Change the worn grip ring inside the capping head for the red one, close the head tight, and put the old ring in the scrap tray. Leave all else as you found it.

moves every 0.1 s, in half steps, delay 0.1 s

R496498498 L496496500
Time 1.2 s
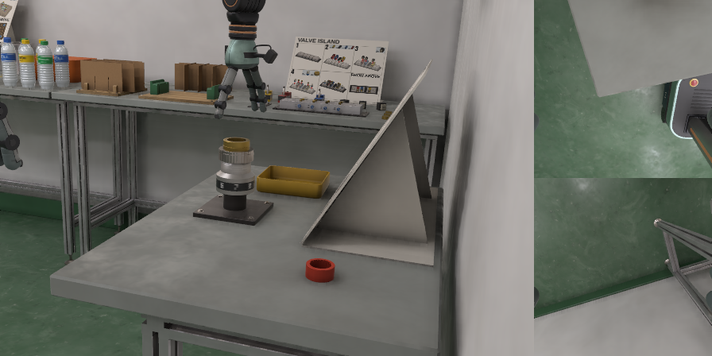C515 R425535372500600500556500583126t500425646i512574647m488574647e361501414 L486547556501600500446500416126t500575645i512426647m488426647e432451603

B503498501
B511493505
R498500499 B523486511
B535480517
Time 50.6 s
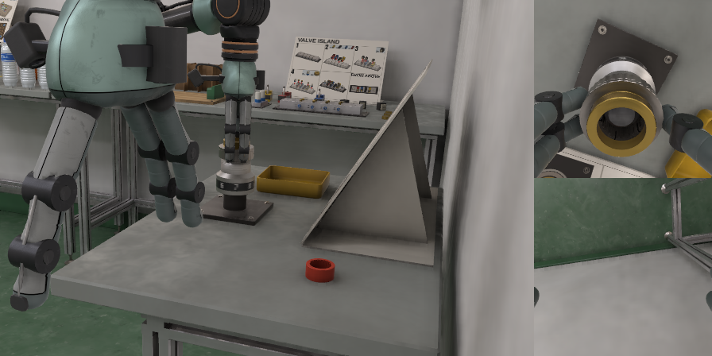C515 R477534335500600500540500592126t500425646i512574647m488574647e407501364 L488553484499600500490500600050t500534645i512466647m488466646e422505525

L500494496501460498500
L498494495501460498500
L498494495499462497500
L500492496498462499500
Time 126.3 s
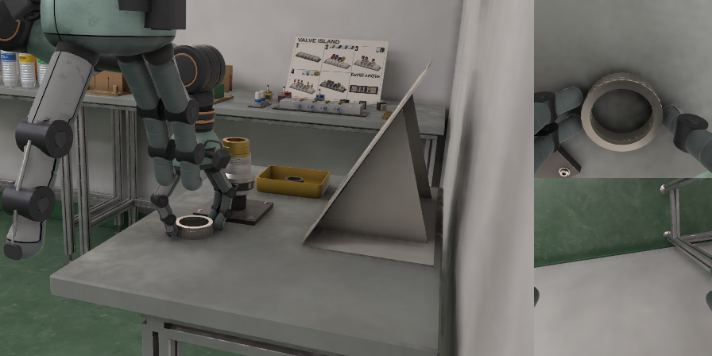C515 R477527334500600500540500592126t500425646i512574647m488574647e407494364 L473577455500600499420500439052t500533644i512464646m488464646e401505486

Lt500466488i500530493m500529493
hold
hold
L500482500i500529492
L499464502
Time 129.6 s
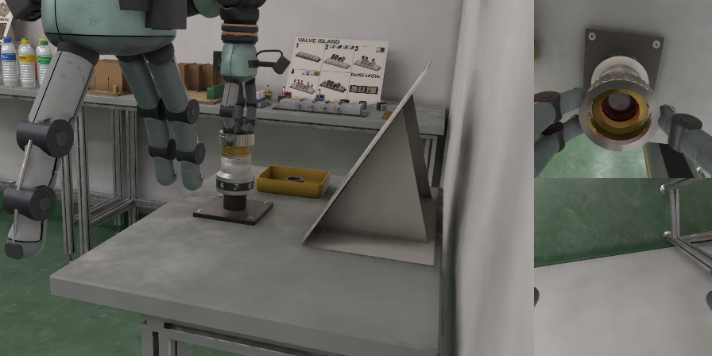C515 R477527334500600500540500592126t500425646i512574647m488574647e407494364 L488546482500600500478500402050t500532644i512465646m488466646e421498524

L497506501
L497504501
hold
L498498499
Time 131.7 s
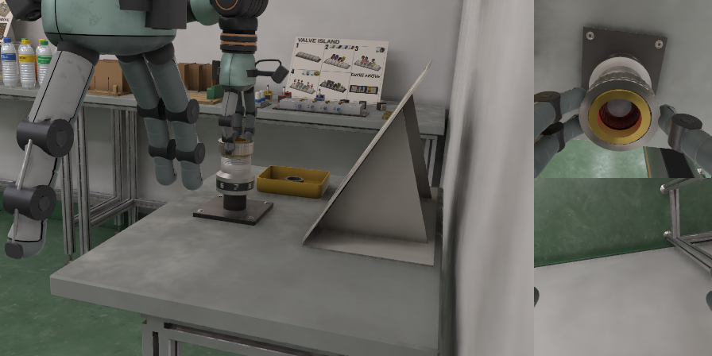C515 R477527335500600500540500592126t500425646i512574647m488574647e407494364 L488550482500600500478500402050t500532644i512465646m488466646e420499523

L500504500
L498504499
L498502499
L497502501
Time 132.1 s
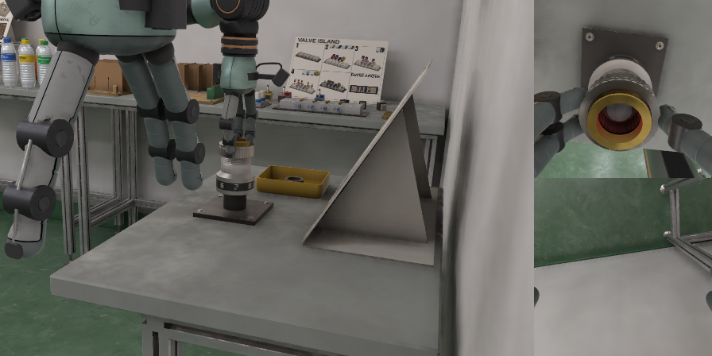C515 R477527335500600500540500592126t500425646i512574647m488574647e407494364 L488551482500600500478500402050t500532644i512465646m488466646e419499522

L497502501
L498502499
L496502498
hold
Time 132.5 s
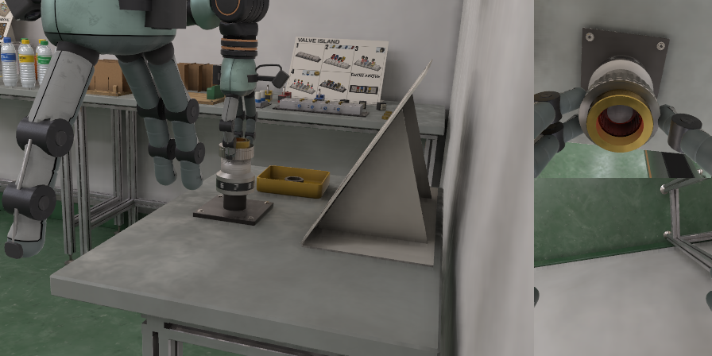C515 R477527335500600500540500592126t500425646i512574647m488574647e407494364 L488552482501600500478501402050t500532644i512465646m488465646e419499522

hold
L498502499498508499500
L498502499498516499500
L497500501500526500500
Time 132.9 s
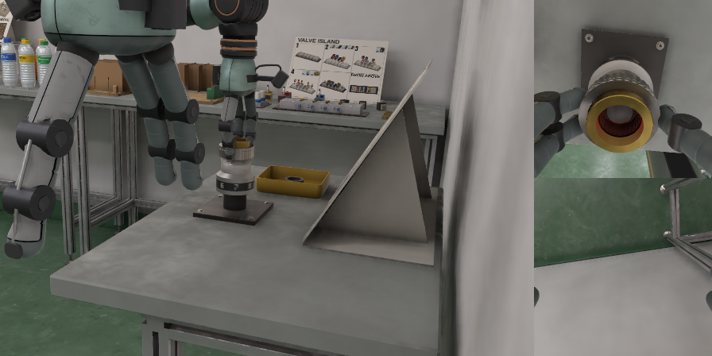C515 R477527335500600500540500592126t500425646i512574647m488574647e407494364 L488552482501600500473500404050t500532644i512465646m488465646e419499522

L498500499500534500500
L498502499500540500500
L497500501500540500500
L499500502499540502500
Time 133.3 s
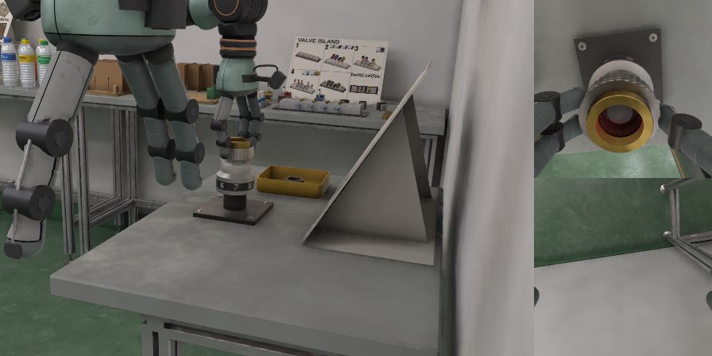C515 R477527335500600500540500592126t500425646i512574647m488574647e407494364 L488552482501600500449501414050t500532644i512465646m488466646e419499522

L499502502499540502500
L500500500498540499500
L498500499498540499500
L498500499500540500500
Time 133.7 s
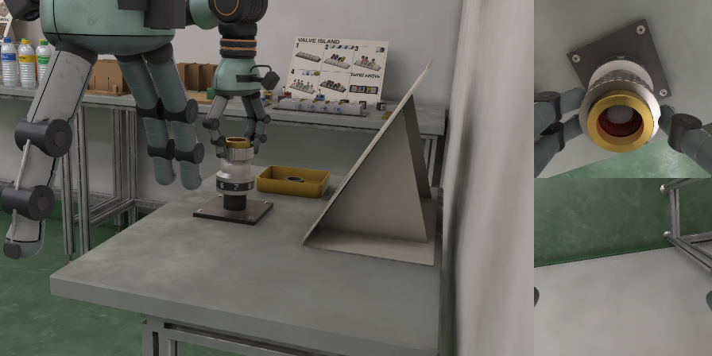C515 R477527334500600500540500592126t500425646i512574647m488574647e407494364 L488552482501600500427500431050t500532644i512465646m488466646e419499523

L498500499500538500500
L498500499500538500500
L498500499500540500500
L498500499500540500500
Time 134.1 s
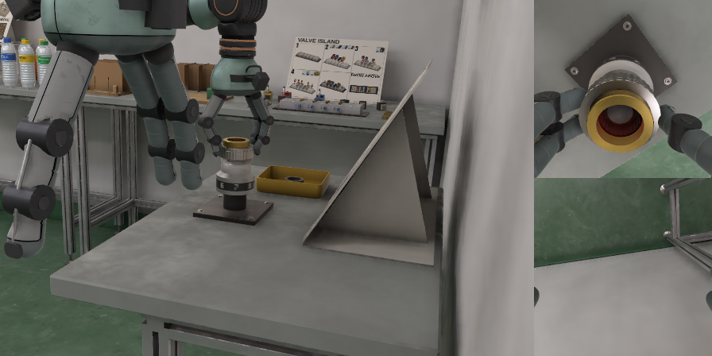C515 R477527335500600500540500592126t500425646i512574647m488574647e407494364 L487552482501600500411501454050t500532644i512465646m488466646e419499522

L498500499499540502500
L498500499499540502500
L498500499500540500500
L498500499498540499500
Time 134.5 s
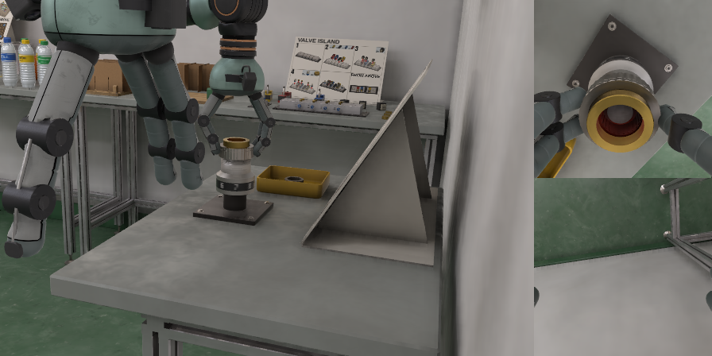C515 R477527335500600500540500592126t500425646i512574647m488574647e407494364 L487552482500600500403500477050t500533644i512465646m488466646e419499523

L498502499498538499500
L500502500500538500500
L500500500500540500500
L500500500499540502500
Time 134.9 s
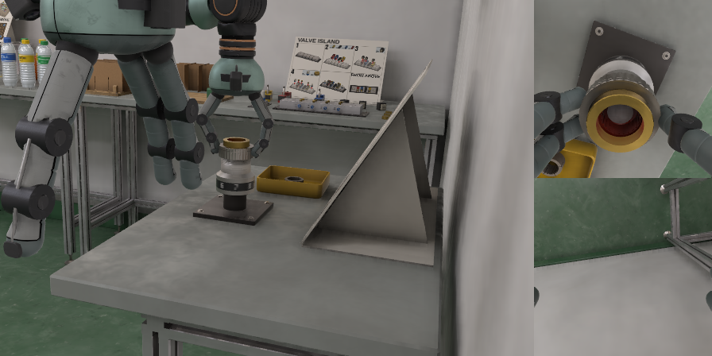C515 R477527335500600500540500592126t500425646i512574647m488574647e407494364 L487552483501600499400501504050t500533644i512465646m488466646e419499523

L500502500500538500500
L500500500500540500500
L498500499500540500500
L498500499500540500500
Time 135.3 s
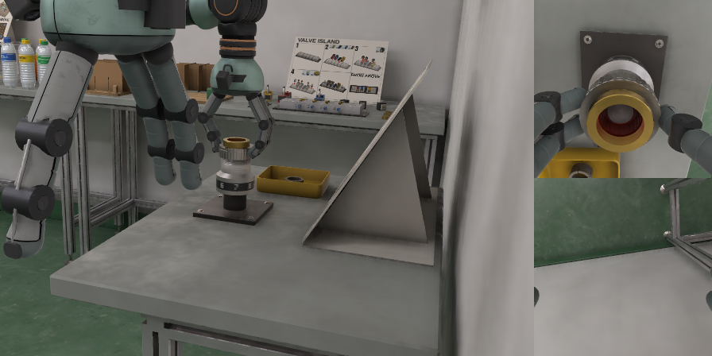C515 R477527334500600500540500592126t500425646i512574647m488574647e407494364 L487552483500600499407500536050t500533645i512466646m488466646e419499523

L498502499500538500500
L498502499500540500500
L498500499500538500500
L498502499500530500500
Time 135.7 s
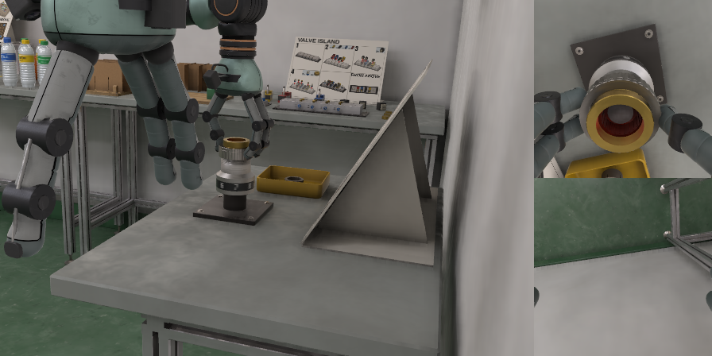C515 R477527335500600500540500592126t500425646i512574647m488574647e407494364 L487552484500600499418501557050t500533645i512466646m488466646e419499524

L498502499499522502500
L498500499499512502500
hold
hold
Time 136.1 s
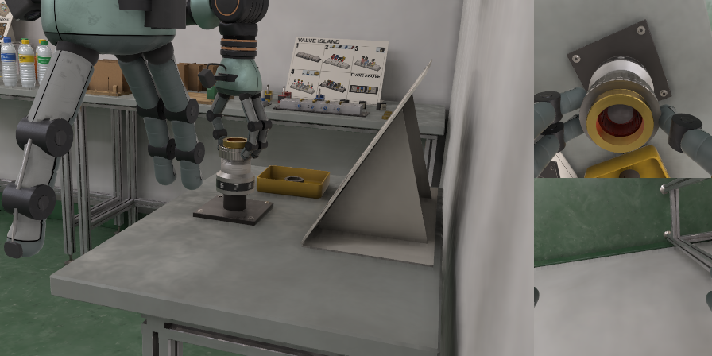C515 R477527335500600500540500592126t500425646i512574647m488574647e407494364 L487552484499600499426500568050t500533645i512466646m488466646e419499524

L498502499500508500500
L498502499500518500500
L499502497500528500500
L499502497500534500500
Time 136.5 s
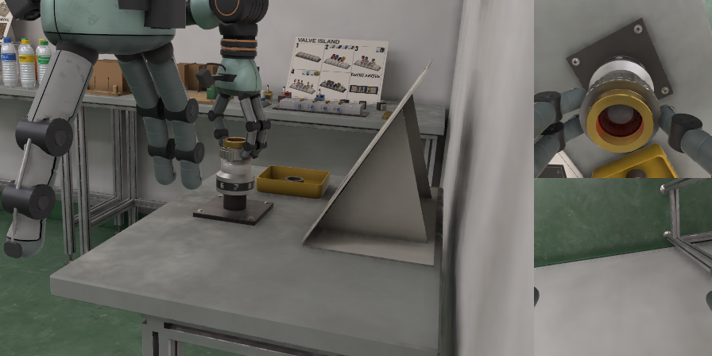C515 R477527335500600500540500592126t500425646i512574647m488574647e407494364 L487552484499600499433500574050t500533645i512466646m488466646e419499524

L499502497500538500500
L499502497500540500500
L499500497500540500500
L499500497500542500500
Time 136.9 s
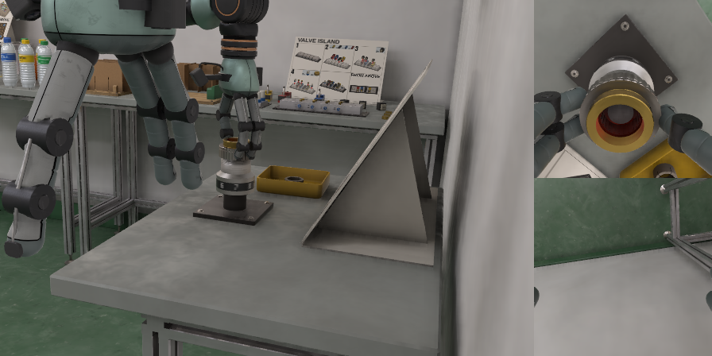C515 R477527335500600500540500592126t500425646i512574647m488574647e407494364 L487552484499600499455500589050t500533645i512466646m488466646e420499524

L499500497500540500500
L498500499500540500500
L498502499500540500500
L498502499500540500500
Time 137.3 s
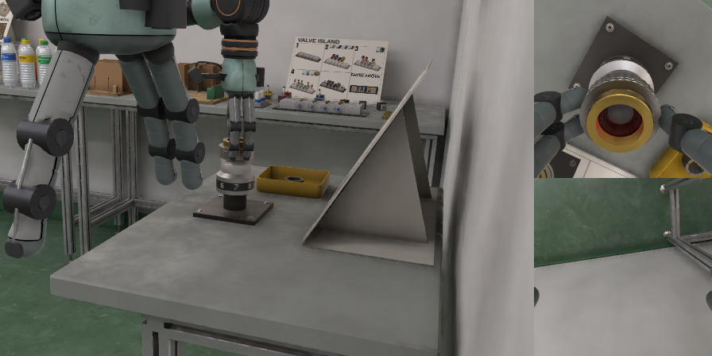C515 R477527335500600500540500592126t500425646i512574647m488574647e407494364 L488552484499600499486500599050t500533645i512466646m488466646e420499524

L496500498500540500500
L496500498500542500500
L496500498500540500500
L496500498500540500500
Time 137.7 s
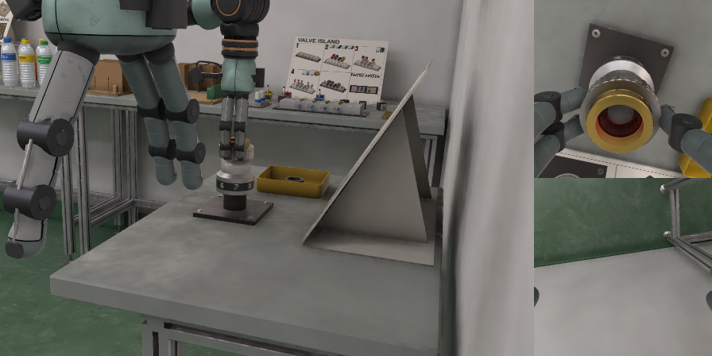C515 R477527335500600500540500592126t500425646i512574647m488574647e407494364 L488552484499600500511501599050t500533645i512466646m488466646e420499524

L496500498500540500500
L496502498500540500500
L496502498500540500500
L496500498500540500500
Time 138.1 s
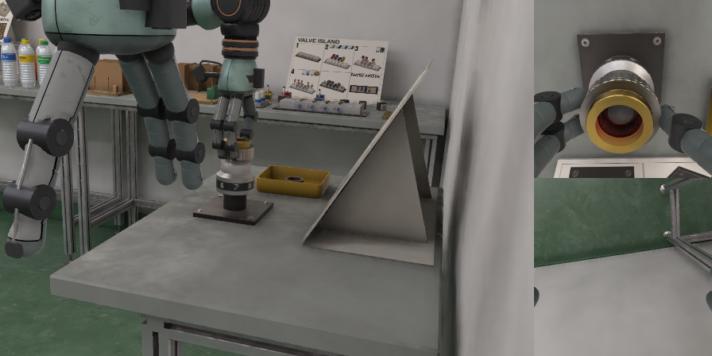C515 R477527335500600500540500592126t500425646i512574647m488574647e407494364 L488552484499600500539501592050t500533645i512466646m488466646e420499524

L496500498500540500500
L496500498500540500500
L494500498500540500500
L494502498500540500500
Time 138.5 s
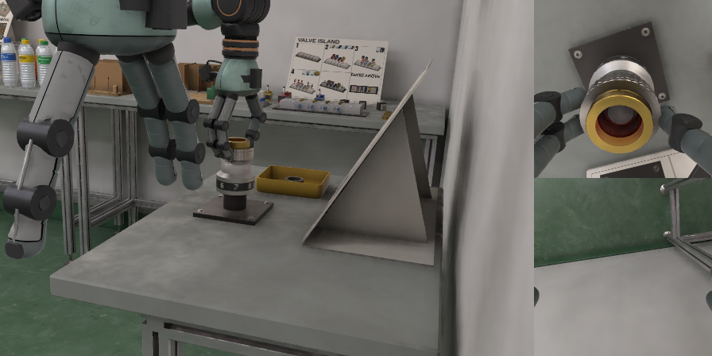C515 R477527335500600500540500592126t500425646i512574647m488574647e407494364 L489552484499600500566500575050t500533645i512466646m488466646e420499523

L494502498500540500500
L494500498500540500500
L494502498500540500500
L494502498500540500500
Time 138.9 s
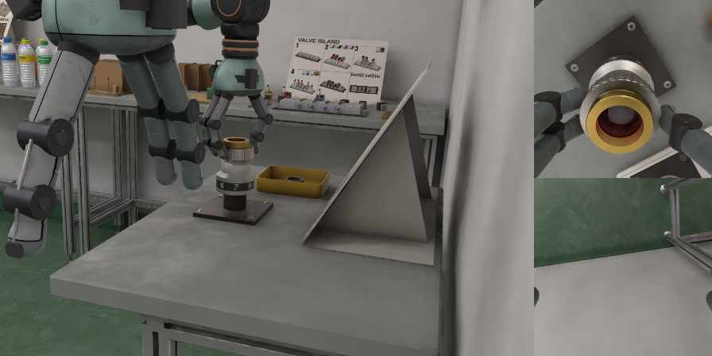C515 R477527335500600500540500592126t500425646i512574647m488574647e407494364 L489552484499600500583500556050t500533645i512466646m488466646e420499523

L494502498500540500500
L494502498500540500500
L494500498500540500500
L496500498500540500500
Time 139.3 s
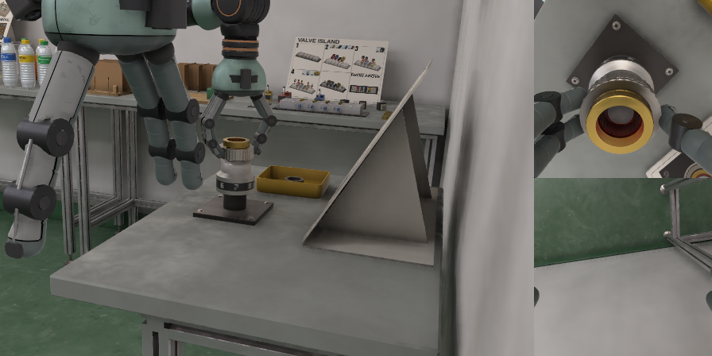C515 R477527335500600500540500592126t500425646i512574647m488574647e407494364 L489552484500600500595500530050t500533645i512466646m488466646e420499523

L494500498500540500500
L494500498500540500500
L494500498500540500500
L496500498500540500500
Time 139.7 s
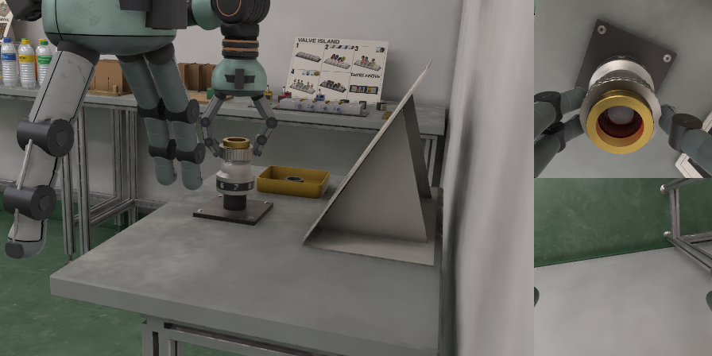C515 R477527335500600500540500592126t500425646i512574647m488574647e407494364 L489552484500600501600500502050t500533645i512466646m488466646e420499523

L496500498500542500500
L496502500500540500500
L496502500500532500500
L496500500500524500500
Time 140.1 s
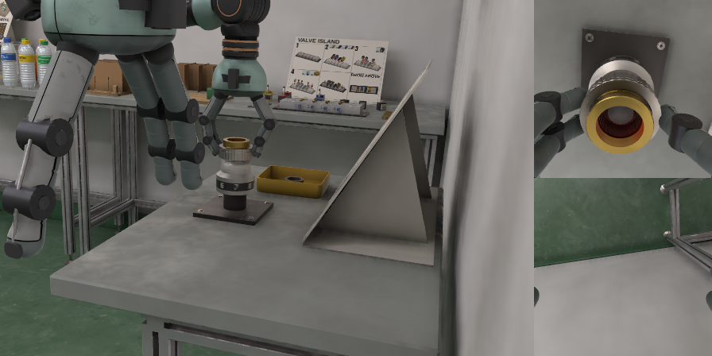C515 R477527334500600500540500592126t500425646i512574647m488574647e407494364 L489552483500600501597500474050t500533645i512466646m488466646e420499523

L496498498
L496494498500504500500
hold
hold
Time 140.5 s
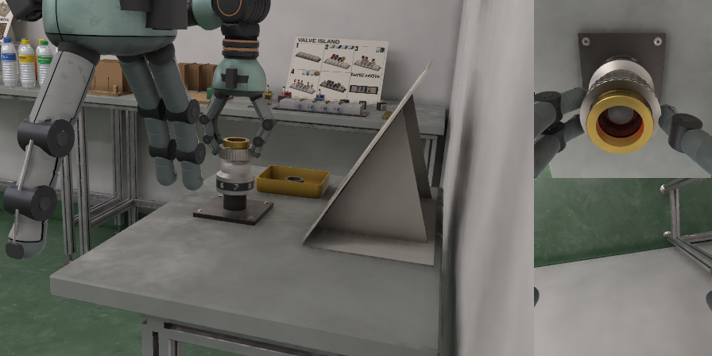C515 R477527335500600500540500592126t500425646i512574647m488574647e407494364 L489552483500600501594501466050t500533645i512466646m488466646e420499522

hold
L496496498
L496500500t500474492i500522494m500521494
Lt500491499i500508499m500507499
Lt500501500i500499500m500499500
L496500498t500502500i500498500m500498500
Lt500502500i500497500m500497500
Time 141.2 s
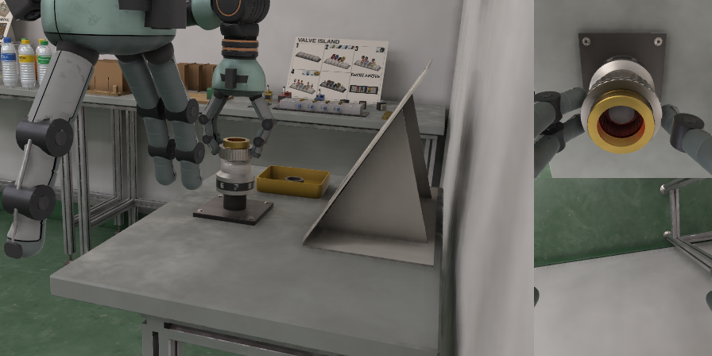C515 R477527335500600500540500592126t500425646i512574647m488574647e407494364 L489552483500600501594500466053t500535645i512465646m488465646e420499523

Lt500503500i500496500m500496500
Lt500511500i500488500m500490500
Lt500512500i500491500
L497498501t500508500
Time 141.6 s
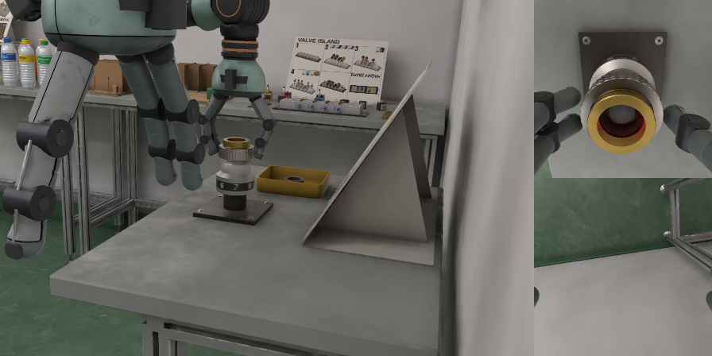C515 R477527334500600500540500592126t500425646i512574647m488574647e407494364 L489552483500600501594500466071t500544645i512456646m488457647e419499522

hold
L497498501500498500500
L498498499500480500500
L498498499500458500500
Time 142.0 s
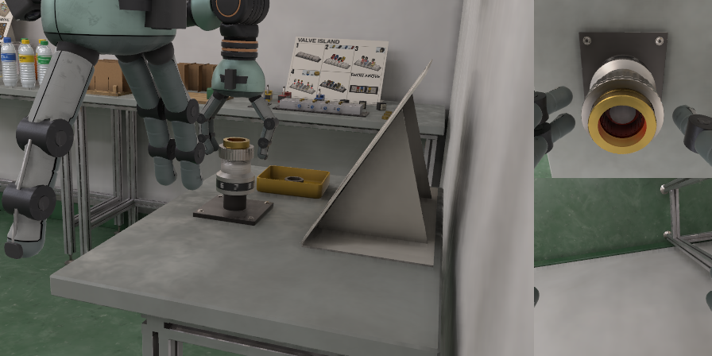C515 R477527335500600500540500592126t500425646i512574647m488574647e407494364 L489552483500600501596501471076t500547645i512454646m488455646e419499522

L497498501500432500500
L497498501501412498500
L497498501501402498500
L498498499500398500500
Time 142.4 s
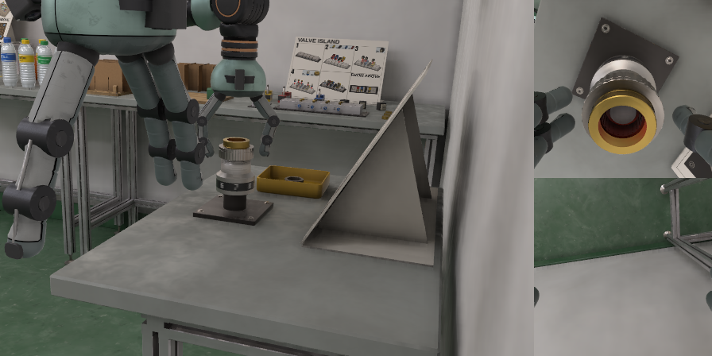C515 R477527334500600500540500592126t500425646i512574647m488574647e407494364 L489552483500600501598500520076t500547645i512454646m488455646e419499523

L500498500500400500500
L500498500500400500500
L497498501500400500500
L497498501500400500500
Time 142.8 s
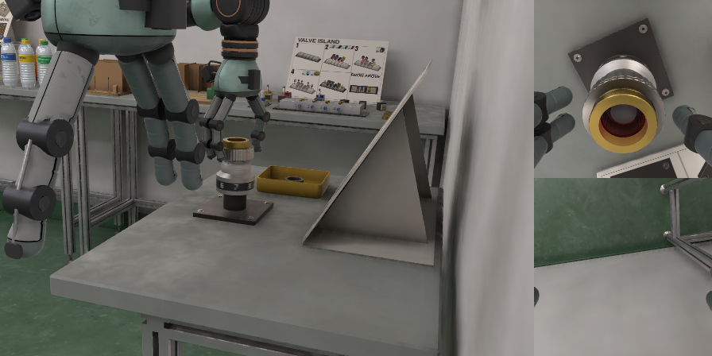C515 R477527334500600500540500592126t500425646i512574647m488574647e407494364 L488552484499600500553500585076t500547645i512454646m488455646e419499522

L496498500500402500500
L496498498500400500500
L496498498500398500500
L497498501500398500500
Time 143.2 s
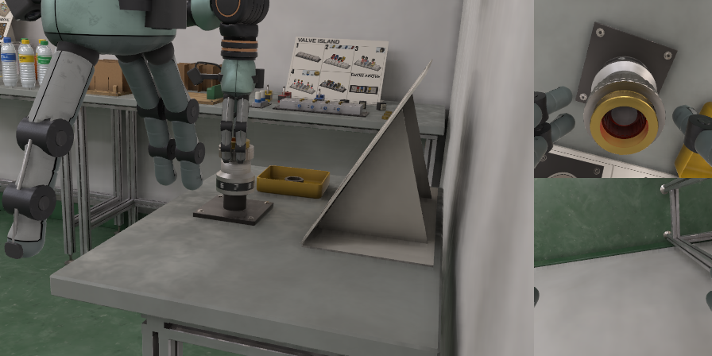C515 R477527335500600500540500592126t500425646i512574647m488574647e407494364 L488552484499600500493500600076t500547645i512454646m488455646e419499522

L499498502500400500500
L499498502500400500500
L497498501500398500500
L497498501500398500500
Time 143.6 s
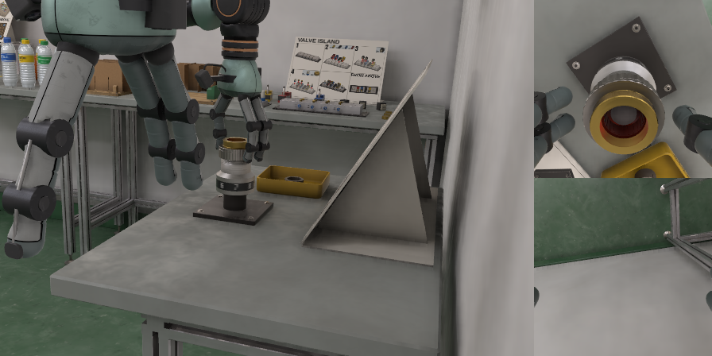C515 R477527335500600500540500592126t500425646i512574647m488574647e407494364 L487552483499600499423500564076t500547645i512454646m488455646e420499523

L498498499501398498500
L498498499501398498500
L496498498500398500500
L498498499500400500500
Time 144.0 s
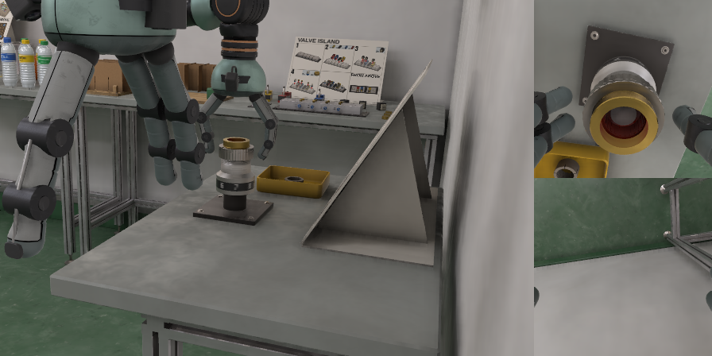C515 R477527334500600500540500592126t500425646i512574647m488574647e407494364 L488552483500600499400500506076t500547645i512454646m488455646e419499523

L498498499500400500500
L498498499500398500500
L497500501500398500500
L497500501501398498500
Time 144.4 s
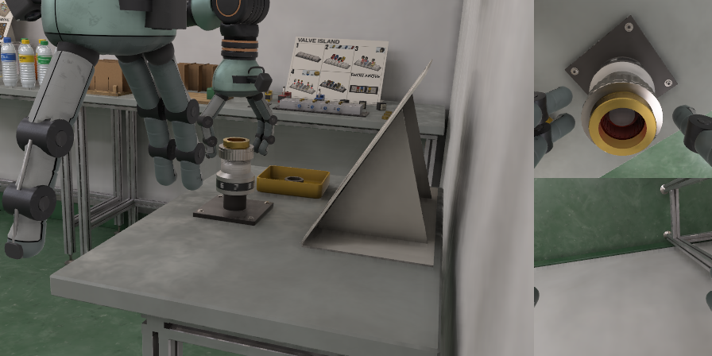C515 R477527334500600500540500592126t500425646i512574647m488574647e407494364 L488552482500600500428500431076t500547645i512454646m488455646e419499522

L497498501501400498500
L498498499500400500500
L498498499500400500500
L498498499500400500500
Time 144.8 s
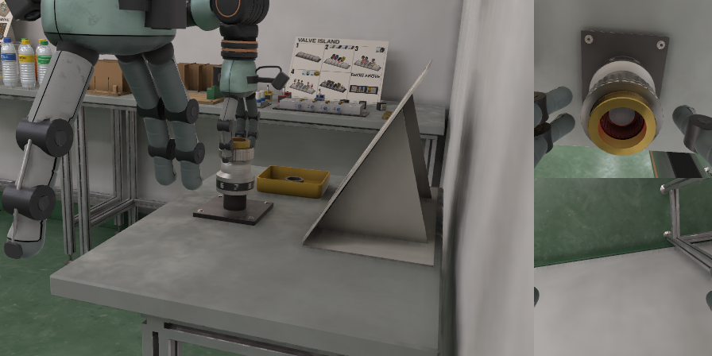C515 R477527334500600500540500592126t500425646i512574647m488574647e407494364 L489552482500600500482500402076t500547645i512454646m488455646e419499522

L497498501500400500500
L497498501500402500500
L497498501500420500500
L498498499500442500500
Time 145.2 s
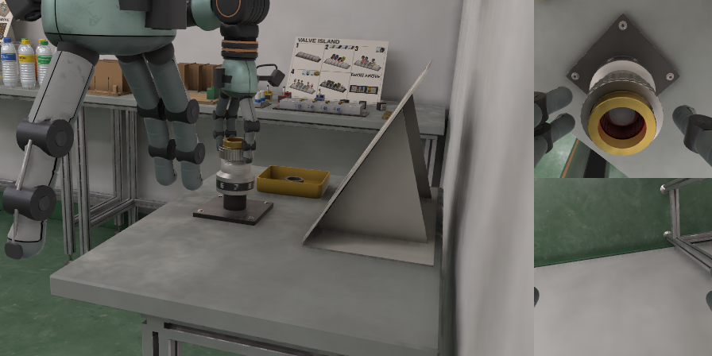C515 R477527334500600500540500592126t500425646i512574647m488574647e407494364 L489552483500600500550500413076t500547645i512454646m488455646e419499523

L498498499501468498500
hold
hold
L497498501t500499500i500501500m500501500
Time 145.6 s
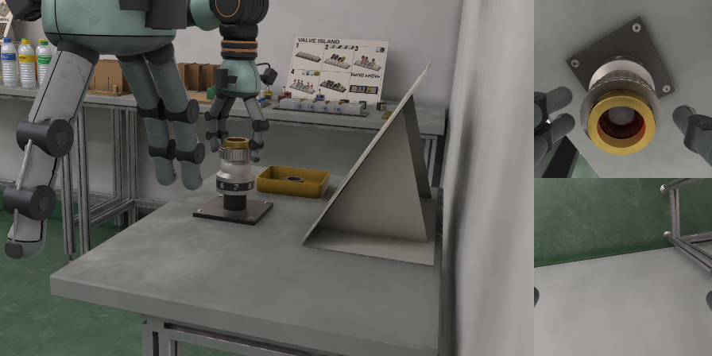C515 R477527334500600500540500592126t500425646i512574647m488574647e407494364 L489552483501600501566500425076t500547645i512454646m488455646e419499522

Lt500493500i500505500m500505500
Lt500497500i500503500m500502500
L496498500t500491500i500507500m500507500
Lt500497500i500503500m500503500
Lt500489500i500511500m500511500
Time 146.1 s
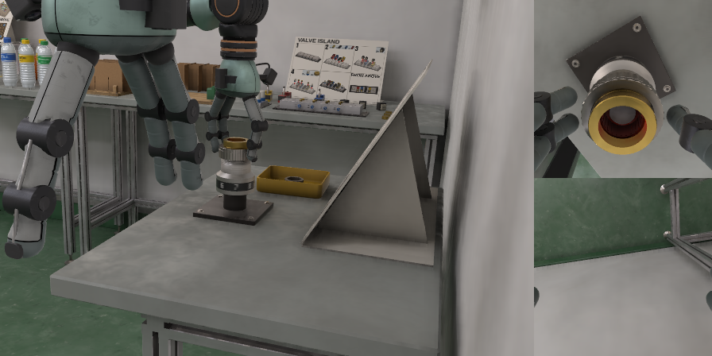C515 R477527334500600500540500592126t500425646i512574647m488574647e407494364 L489552483501600501566500425063t500540645i512460646m488460646e419499523

Lt500498500i500502500m500502500
Lt500486498i500511499m500510499
Lt500475493i500518496m500518496
Lt500465487i500526493m500526493
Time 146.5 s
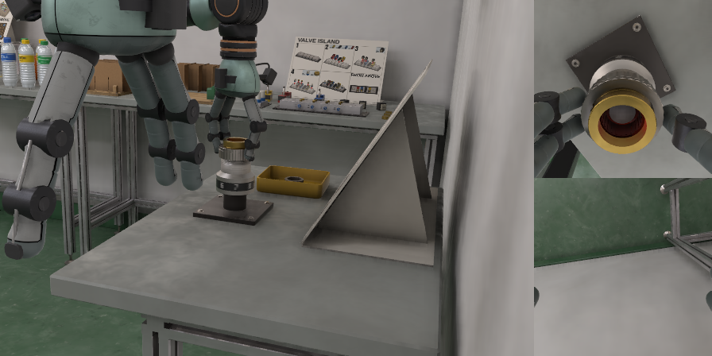C515 R477527334500600500540500592126t500425646i512574647m488574647e407494364 L489552483501600501566500425051t500534645i512466646m488467646e419499522

L497498501
Lt500464486i500528492m500527492
Lt500465487
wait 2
L497498501500508500500
L497498501500518500500
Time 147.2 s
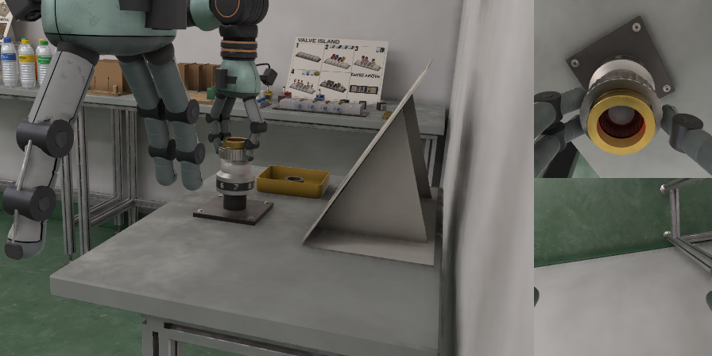C515 R477527334500600500540500592126t500425646i512574647m488574647e407494364 L489552483501600501566500425050t500534645i512466646m488467646e419499522

L497498501500528500500
L497498501500536500500
L497498501500542500500
L497498501500542500500
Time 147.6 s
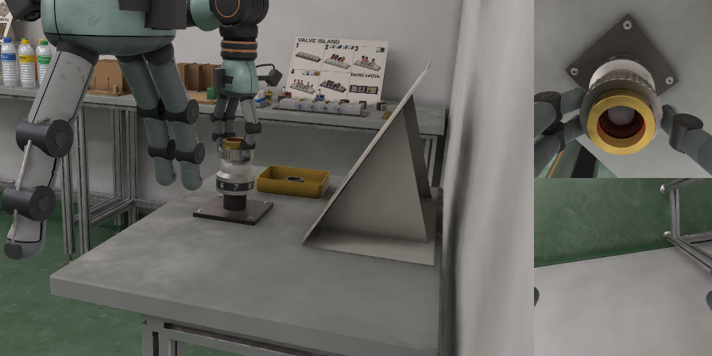C515 R477527334500600500540500592126t500425646i512574647m488574647e407494364 L489552482500600501548501412050t500533645i512466646m488467646e419499522

L497498501498540499500
L497498501498540499500
L497498501500542500500
L497498501500542500500
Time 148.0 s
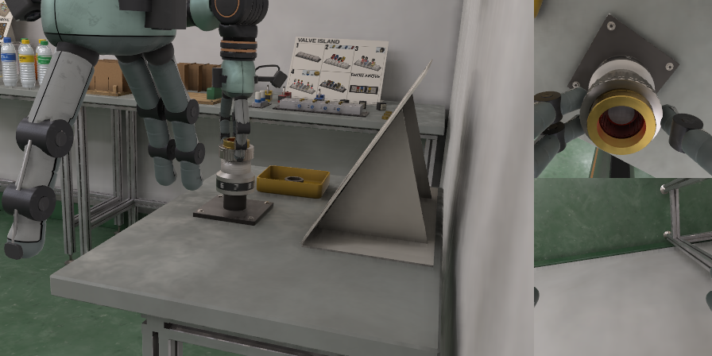C515 R477527334500600500540500592126t500425646i512574647m488574647e407494364 L489552482501600500516500401050t500534645i512466646m488467646e419499522

L499498502500540500500
L499498502500540500500
L499498502500542500500
L499498502500542500500
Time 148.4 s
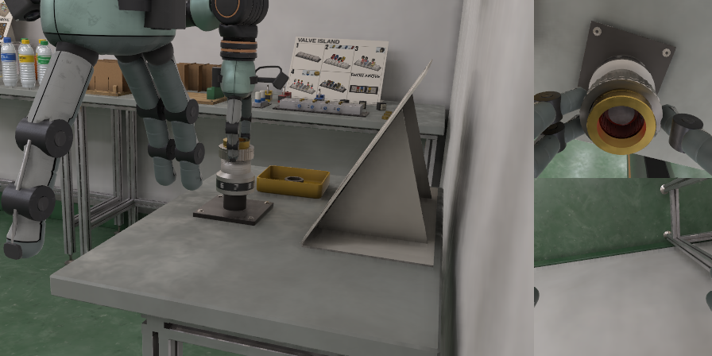C515 R477527334500600500540500592126t500425646i512574647m488574647e407494364 L488553482500600500491501400050t500534645i512466646m488467646e419499522

L499498502498542499500
L499498502498540499500
L499498502500540500500
L499498502500540500500
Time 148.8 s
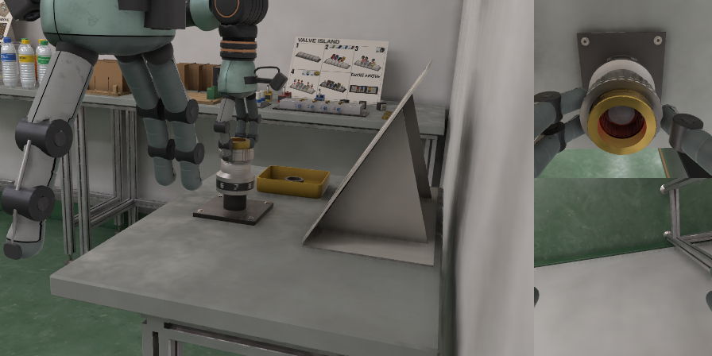C515 R477527334500600500540500592126t500425646i512574647m488574647e407494364 L488553482501600500458500409050t500534645i512466646m488467646e419499523

L498498499500540500500
L498498499500540500500
L498498499498542499500
L498498499498542499500
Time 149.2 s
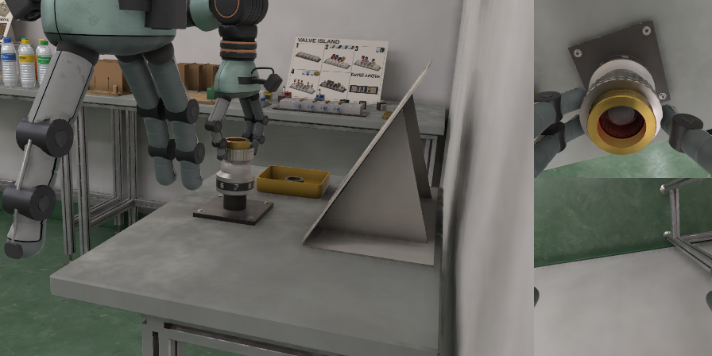C515 R477527335500600500540500592126t500425646i512574647m488574647e407494364 L488553482500600500437500423050t500533645i512466646m488467646e419499522

L498498499500540500500
L498498499500540500500
L498500499500540500500
L498500499500542500500
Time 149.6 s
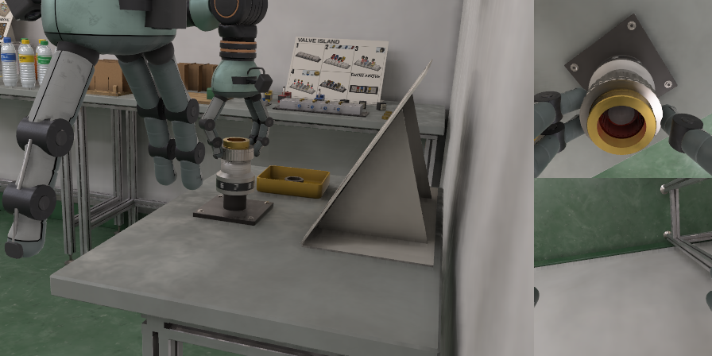C515 R477527335500600500540500592126t500425646i512574647m488574647e407494364 L487553483501600500415500447050t500533645i512466646m488467646e419499523

L498500499500542500500
L498500499500540500500
L498498499500540500500
L498498499500542500500
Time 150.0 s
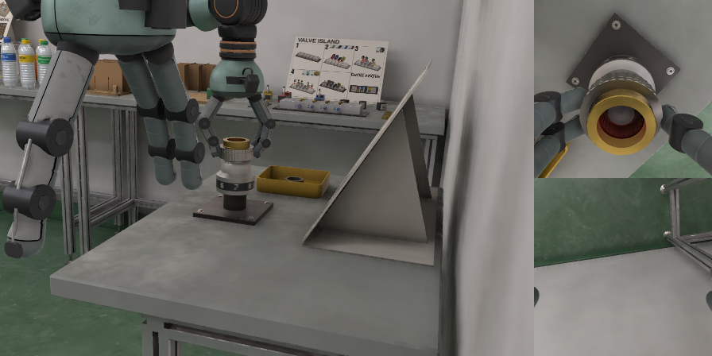C515 R477527335500600500540500592126t500425646i512574647m488574647e407494364 L487553483501600500403501475050t500533645i512466646m488467646e419499523

L498498499499542502500
L498498499500540500500
L499500497500540500500
L499500497500542500500
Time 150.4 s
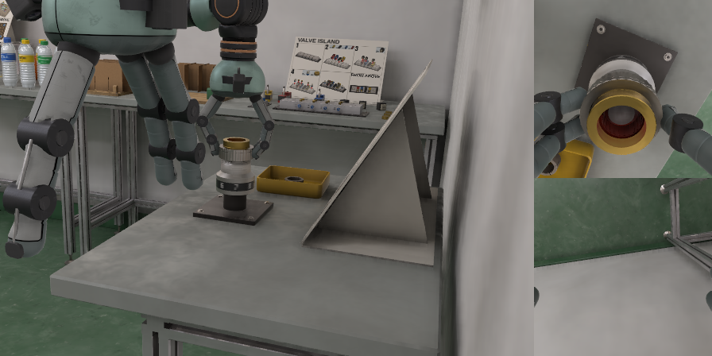C515 R477527335500600500540500592126t500425646i512574647m488574647e407494364 L487553483500600500400500501050t500533645i512466646m488467646e419499523

L499498497500540500500
L499498497500540500500
L499500497500540500500
L498500499499542502500
